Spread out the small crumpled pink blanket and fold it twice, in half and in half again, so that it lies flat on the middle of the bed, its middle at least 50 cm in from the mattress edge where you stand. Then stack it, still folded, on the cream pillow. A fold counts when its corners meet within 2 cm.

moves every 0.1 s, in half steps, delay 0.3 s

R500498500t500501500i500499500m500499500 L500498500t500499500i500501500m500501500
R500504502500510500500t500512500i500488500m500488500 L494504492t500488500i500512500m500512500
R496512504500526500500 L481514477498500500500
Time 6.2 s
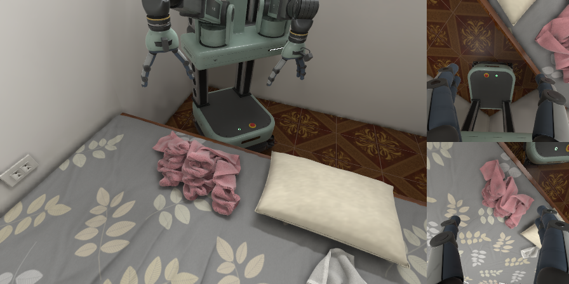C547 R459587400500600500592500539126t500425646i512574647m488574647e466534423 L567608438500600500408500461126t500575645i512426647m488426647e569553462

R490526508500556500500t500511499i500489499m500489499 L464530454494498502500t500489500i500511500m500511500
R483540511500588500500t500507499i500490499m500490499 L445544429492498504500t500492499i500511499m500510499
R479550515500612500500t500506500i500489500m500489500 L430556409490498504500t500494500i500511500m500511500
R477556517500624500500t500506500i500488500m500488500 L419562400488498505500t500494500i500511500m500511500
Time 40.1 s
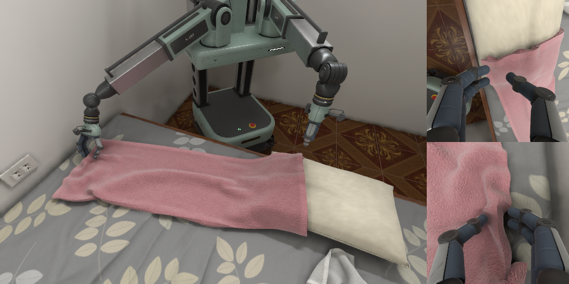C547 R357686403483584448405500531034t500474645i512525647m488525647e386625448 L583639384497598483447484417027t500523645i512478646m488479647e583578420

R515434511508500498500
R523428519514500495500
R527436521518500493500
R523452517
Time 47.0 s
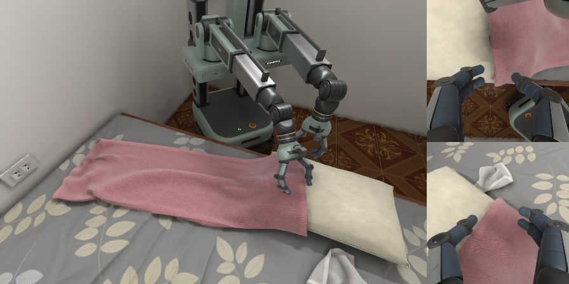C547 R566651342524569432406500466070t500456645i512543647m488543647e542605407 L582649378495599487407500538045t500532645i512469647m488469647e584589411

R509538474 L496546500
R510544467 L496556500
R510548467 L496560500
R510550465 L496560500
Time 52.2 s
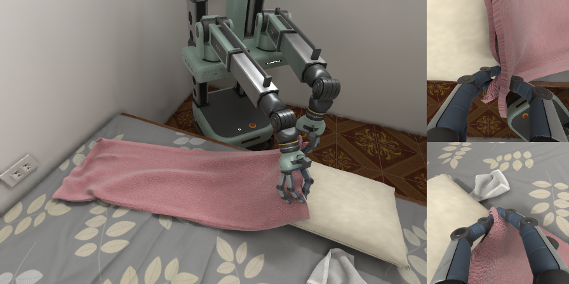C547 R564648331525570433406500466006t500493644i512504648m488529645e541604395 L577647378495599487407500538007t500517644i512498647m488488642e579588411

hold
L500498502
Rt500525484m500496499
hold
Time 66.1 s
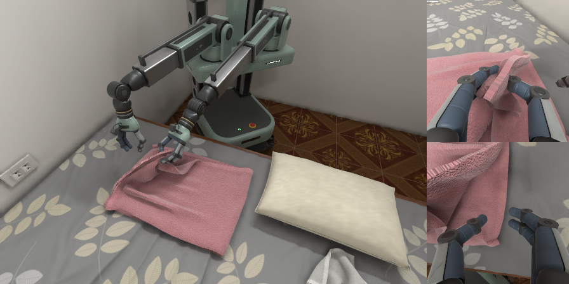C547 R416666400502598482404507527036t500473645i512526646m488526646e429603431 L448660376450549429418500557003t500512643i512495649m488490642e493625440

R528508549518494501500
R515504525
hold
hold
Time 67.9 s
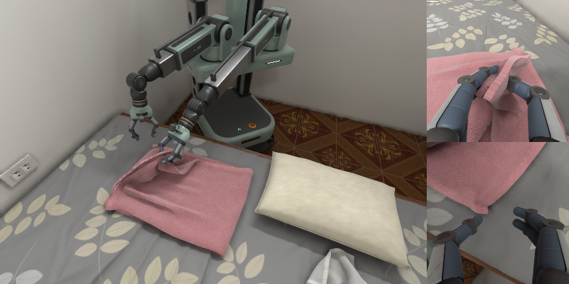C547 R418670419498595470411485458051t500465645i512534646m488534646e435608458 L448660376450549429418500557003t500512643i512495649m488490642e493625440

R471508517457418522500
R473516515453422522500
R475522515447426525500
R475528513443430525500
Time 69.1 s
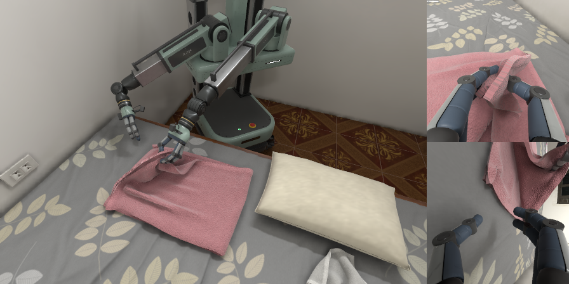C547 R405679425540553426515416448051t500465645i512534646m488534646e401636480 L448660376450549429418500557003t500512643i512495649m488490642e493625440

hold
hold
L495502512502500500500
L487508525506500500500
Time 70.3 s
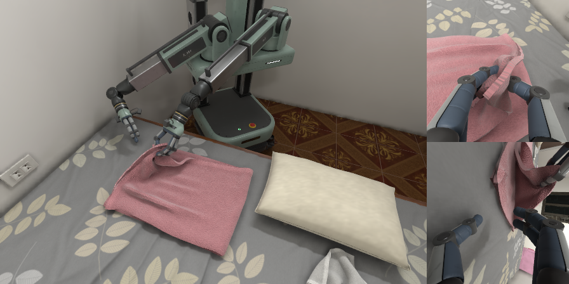C547 R403680426548547426526412460051t500465645i512534646m488534646e395641480 L440666393450560438419493558003t500513643i512496648m488490642e486624450

L474544537516498501500
L475546531516496501500
L481540525514496501500
L483534521512496499500
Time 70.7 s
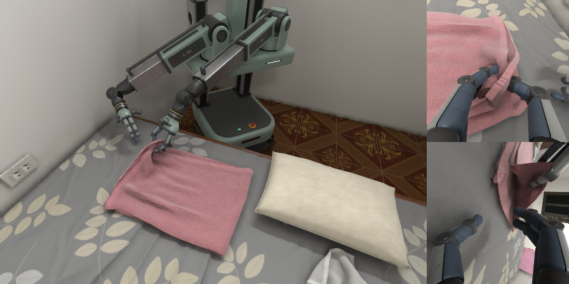C547 R403680426548547426526412460051t500465645i512534646m488534646e395641480 L434672402451566444419488557003t500513643i512496648m488490642e482625454

L489522515508498500500
hold
L500502504
hold
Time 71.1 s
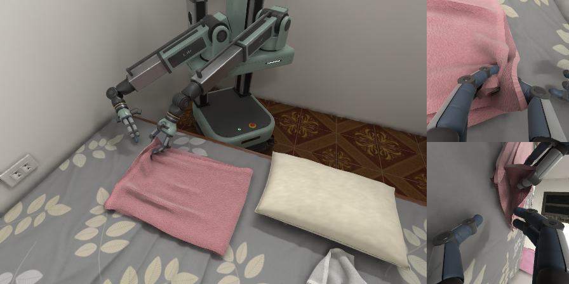C547 R403680426548547426526412460051t500465645i512534646m488534646e395641480 L431680406452570448417483554003t500513643i512496648m488490642e478630455

hold
hold
L506498506504508504500
L513498511506514506500
hold
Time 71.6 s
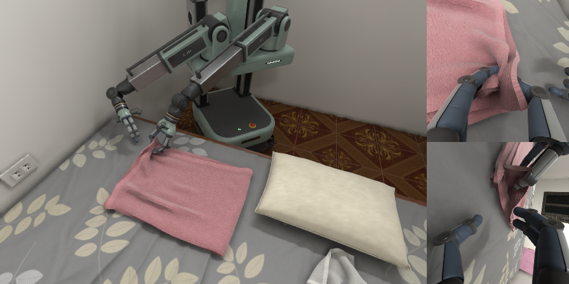C547 R403680426548547426526412460051t500465645i512534646m488534646e395641480 L431681407452571449417483554003t500513643i512496648m488490642e477631456

L506496508502508504500i500525485
Lt500485492i500516490m500502500
Lt500499499i500497497m500494503
L502498500t500509502i500484499m500489505
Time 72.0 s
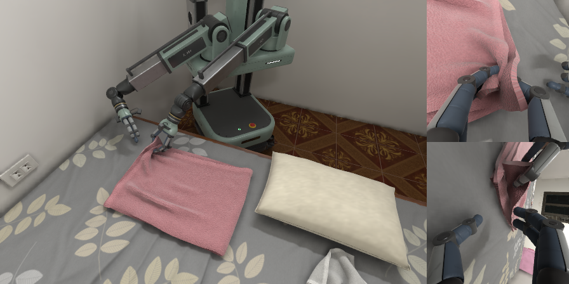C547 R403680426548547426526412460051t500465645i512534646m488534646e395641480 L432681409448571453421480558003t500513643i512496648m488490642e481631455

Lt500511503i500483499m500490504
Lt500512503i500484499m500492503
Lt500505501i500491500m500496501
Lt500501500i500498500m500499500
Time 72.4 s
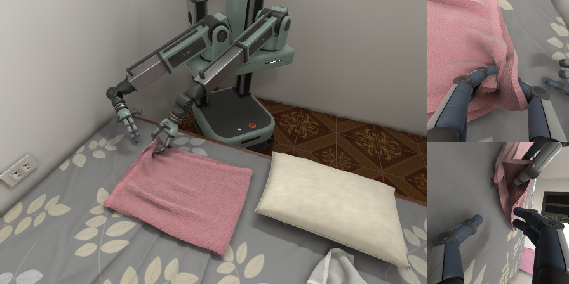C547 R403680426548547426526412460051t500465645i512534646m488534646e395641480 L432681409447571454422479559009t500514643i512491647m488484645e481631455

L500498500
R498496502500502500500 L492498502500502502500i500502500
R492494502500504500500 L482498507500504506500
R484492505500506500500 L467496516500510510500
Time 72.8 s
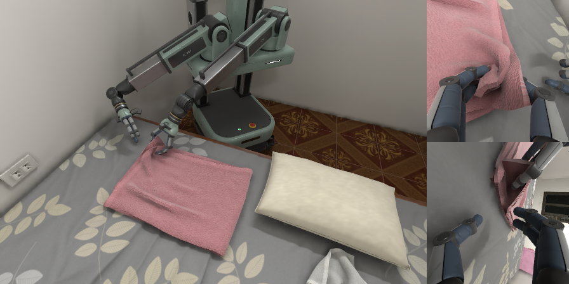C547 R403680426548547426526412460051t500465645i512534646m488534646e395641480 L432681409447571454422479559029t500524646i512477646m488478647e481631455

R480492507500510500500 L455496522501516514500
R478492507500512500500 L445496525501520518500
R478490507500512500500 L443494525499520518500
R482492505 L451482524497520514500m500501499
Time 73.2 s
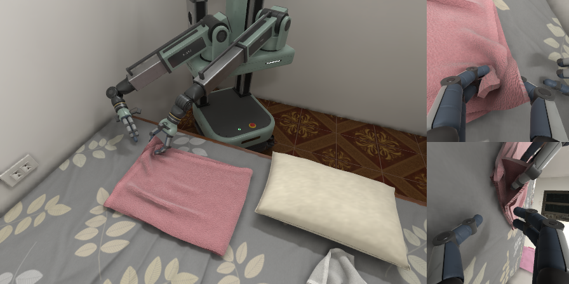C547 R402680426547547425525412460051t500465645i512534646m488534646e395641481 L429681410444569455424477561028t500523646i512478646m488478647e480631455

R488494503 L463468522496520504500
R494496502500502502500 L485444515492520492500
L506424508487520479500
L532410504484520469500
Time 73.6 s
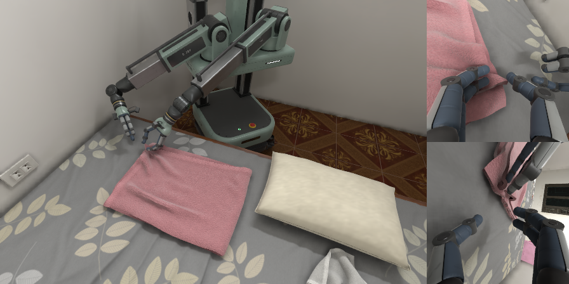C547 R398679427542547423522412458051t500465645i512534646m488534646e394640484 L419679415432563463435471570028t500523646i512478646m488478647e477633455

L550410504484518463500
L556420501486516465500
L550434500488512469500
L534458500493508478500
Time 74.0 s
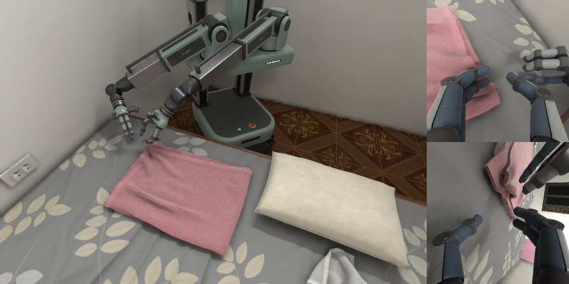C547 R397679428541547422522412458051t500465645i512534646m488534646e394640484 L419669417434567466440482578028t500523646i512478646m488479646e476622455

L518476499
L508490500
hold
hold
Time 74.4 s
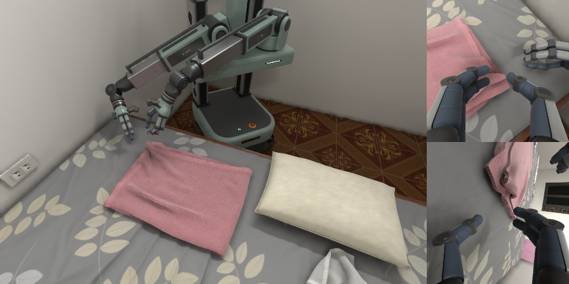C547 R397679428541547422522412458051t500465645i512534646m488534646e394640484 L428657417445576466445498584028t500523646i512478646m488479646e478608456

hold
R506490494506504502500 L522498499496502498500t500506499i500494500m500494500
R513480485516510505500 L548498498490506494500t500510499i500490500m500489500
R523464475533518512500 L586498498483514489500t500509500
R532454466547526518500 L616498496477520483500
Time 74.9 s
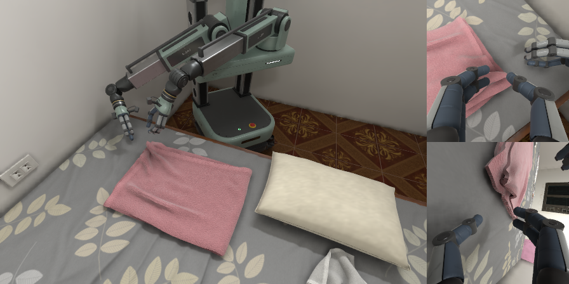C547 R397679428541548422522412458051t500465645i512534646m488534646e394639484 L429656417446577465446500584028t500523646i512478646m488479646e479606456

R538448460555532521500 L638498495473522479500i500497500
R544452458557536521500 L648498495471524477500
R554462455561540515500 L650498495471524477500
R566476457563546509500 L652498493471524477500
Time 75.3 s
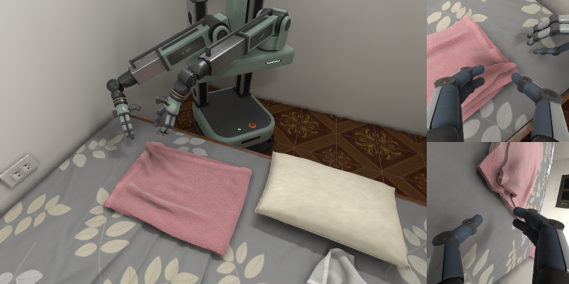C547 R401674423529565430522424439051t500465645i512534646m488534646e407623476 L444656416449577462453512588047t500533646i512469646m488468646e494606459

R578490456564552503500 L650500493471524477500
R584500458564556501500 L648504489471524477500
R582506460564558501500 L641514475471524475500
R576512462562556501500 L634524457471524471500
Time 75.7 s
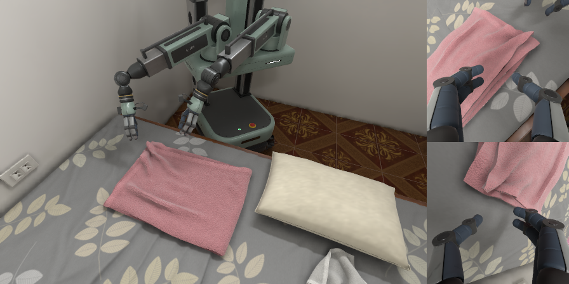C547 R409669417511586451512449415052t500465645i512534646m488534646e421611463 L466656415452576456467531589048t500533646i512468646m488468646e509606463

R559526471550546498500 L625536440472524469500
R541540480538534496500 L621544428472524469500
R522550493528524495500 L618548424472524467500
R512550501520518495500 L616548422470524467500
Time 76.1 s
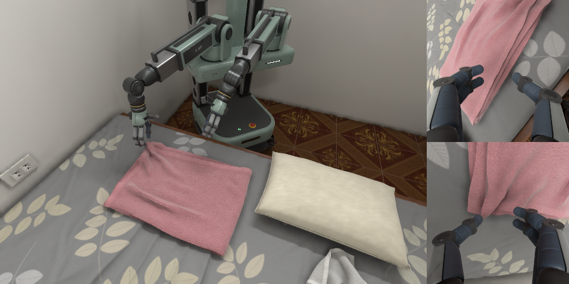C547 R422670411500599485482485403052t500465645i512534646m488534646e437607441 L491658411456574449486550586048t500533646i512468646m488468646e528609464

R511540514512512495500 L616550422472522467500
R513526525 L612548425472522469500
R516512535 L599542435477520473500
R518504539 L578532450481516479500
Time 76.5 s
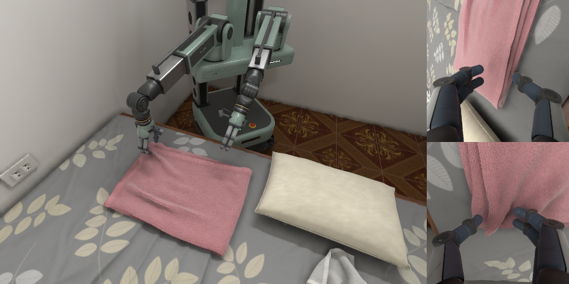C547 R427678409501600504465504406052t500465645i512534646m488534646e439613428 L511666398462573443509564576048t500533646i512468646m488468646e542616456

R520498541 L549520470487508487500
R522494543 L525508485
R522492545
R522488547
